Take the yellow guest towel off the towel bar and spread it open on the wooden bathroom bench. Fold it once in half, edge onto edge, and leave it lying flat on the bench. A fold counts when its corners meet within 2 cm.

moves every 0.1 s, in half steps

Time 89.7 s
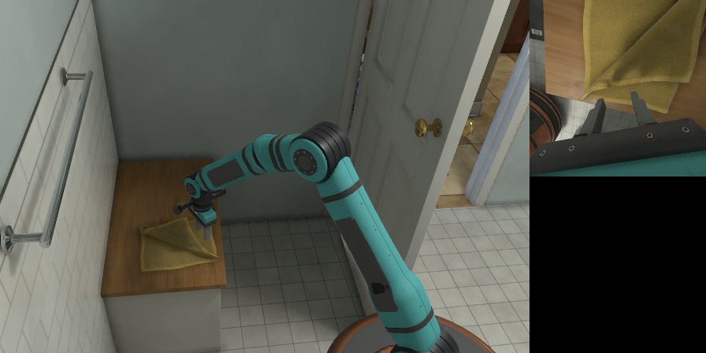C540 R462826558501600500435501576045

R469488580500412500500
R469488580500412502500
R469488580500414502500
R469488580500414502500
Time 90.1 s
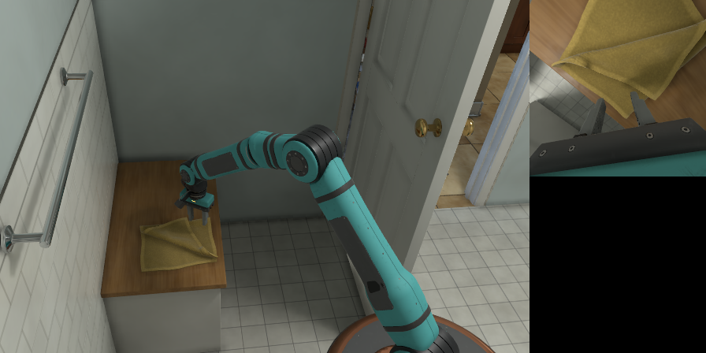C540 R456824572501600499405501533045

R469488578502416500500
R473490568502426500500
R478492555502440502500
R488492535500460502500
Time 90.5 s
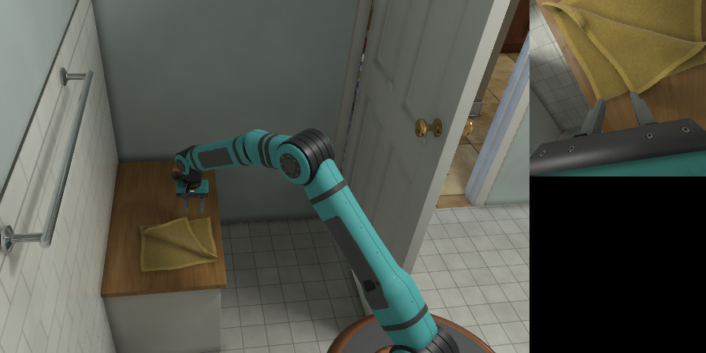C540 R451823583501600500400501490045

R495494518
hold
hold
hold
R496506494500494500500
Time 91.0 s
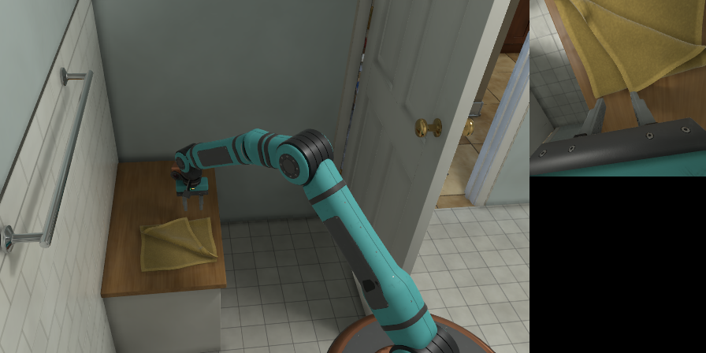C540 R451823585500600500401500485045

R491516485500488500500
R482534475500478500500
R474546468502472500500
R474558468502470500500
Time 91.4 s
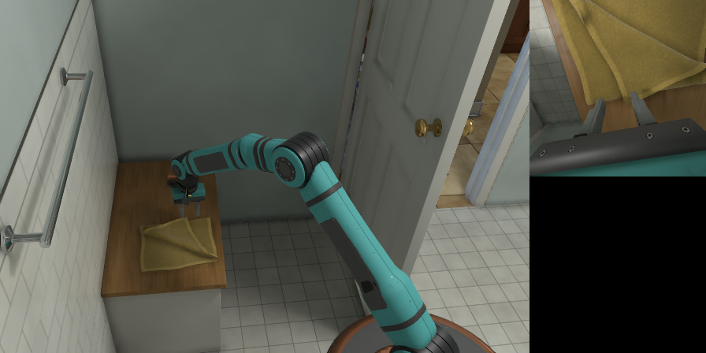C540 R447830581500600500404501472045

R480562473500474500500
R489554483500484502500
R495542490
R498522496
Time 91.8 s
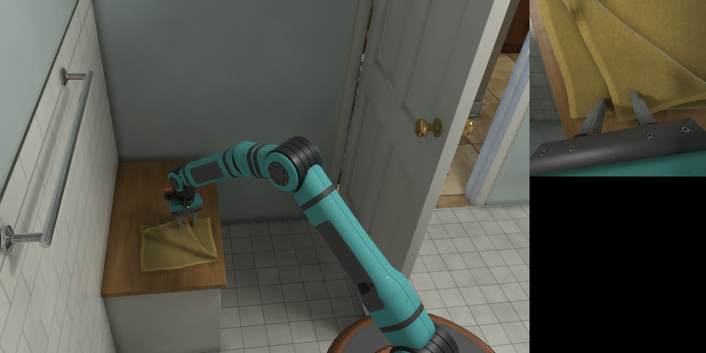C540 R445839578500600500407500463045

R500506498
hold
R502496500
hold
R502496500500500500490
R502496500500500500490
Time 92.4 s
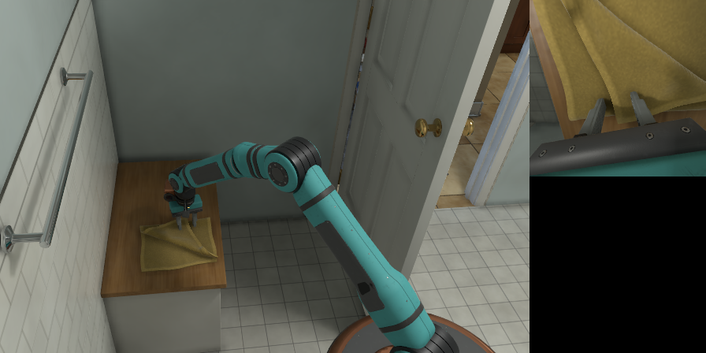C540 R445840578500600500407500463044

R502496500500500500490
R502496500500500500490
R500496500500500500490
R500496500500500500490
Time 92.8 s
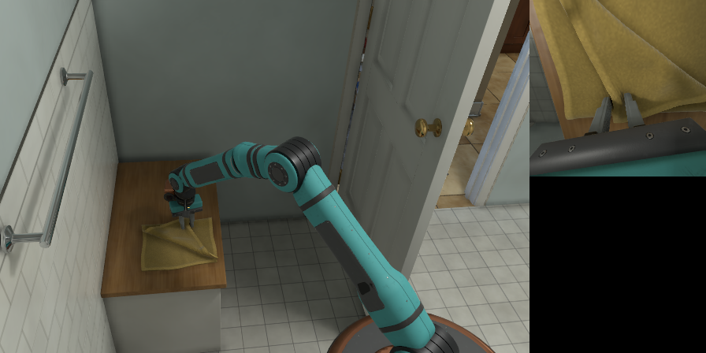C540 R445840578500600500407500463024

R500494498500500500490
R502484498500500500493
R502472498500500500493
R502456500
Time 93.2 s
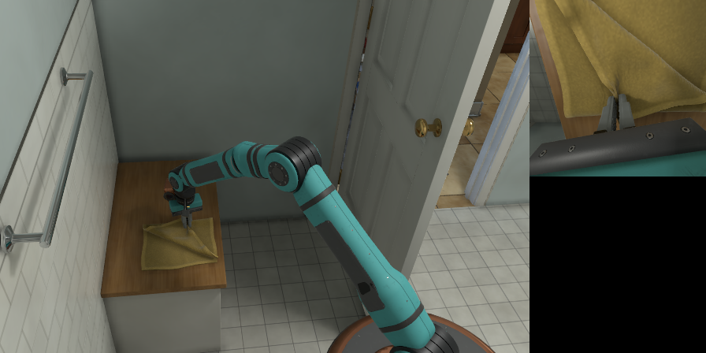C540 R445838578500600500407500463007

R500450500
R500460500
hold
hold
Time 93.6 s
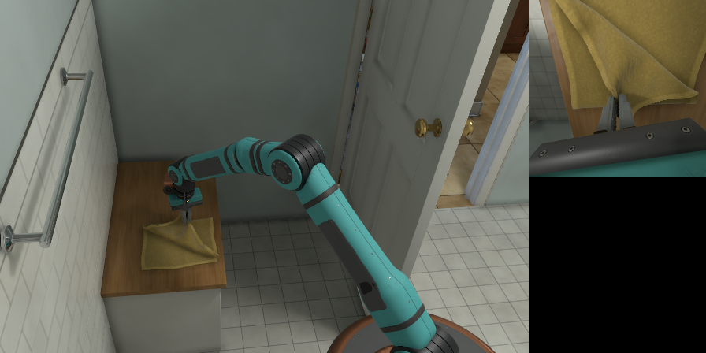C540 R445832578500600500407500463007

hold
R495488486500492500500
R486480471500480500500
R472464444500464500500
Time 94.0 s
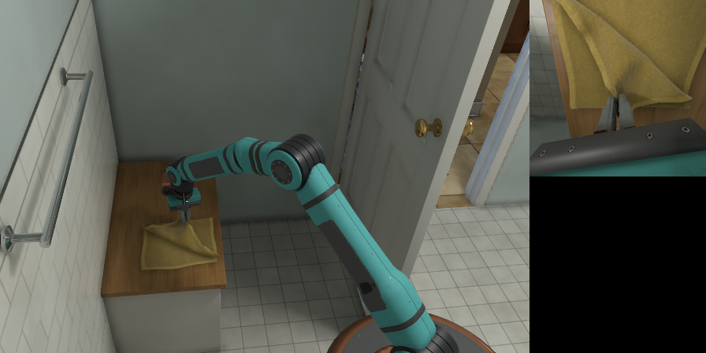C540 R444830575500600500410500457007

R461454425500452500500
R452450411500442500500
R450456407500436502500
R450476409501438514500
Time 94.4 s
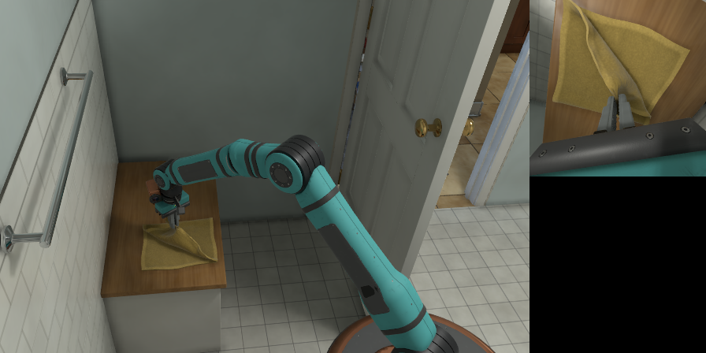C540 R436823560500600500430500429007

R452498411502444526500
R453522415502448538500
R457536421499450542500
R461552427501454542500
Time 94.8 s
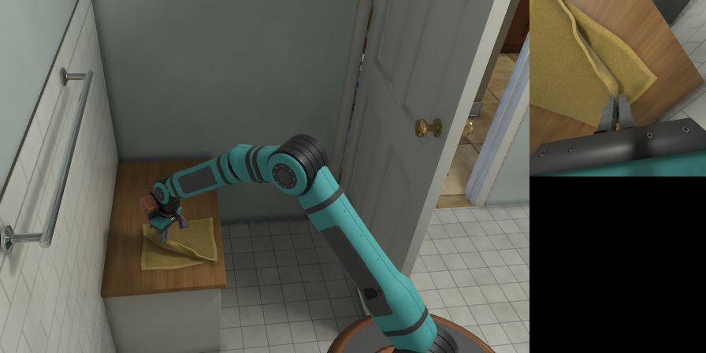C540 R428827546479598498457489411007

R464560432504460538500
R472556444504470532500
R481546461504478524500
R489526479
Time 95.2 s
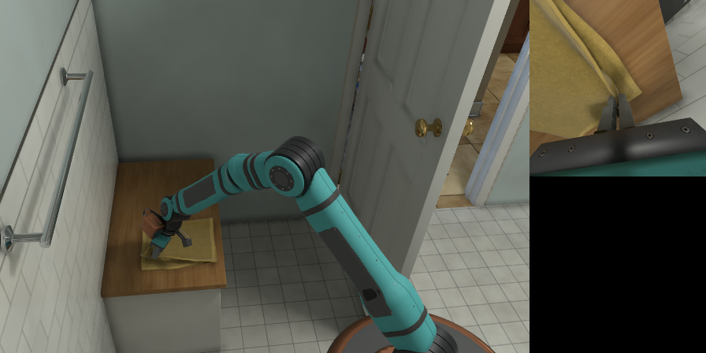C540 R423837537463593495476485404007

hold
R500500496500498502500
hold
hold
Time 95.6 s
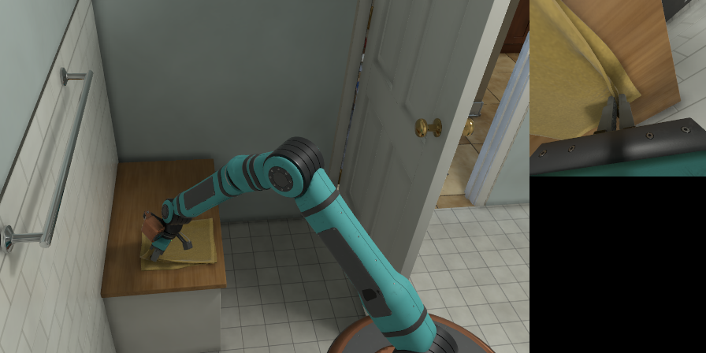C540 R422838536461592495477485404007

hold
hold
hold
R502496500500500500538
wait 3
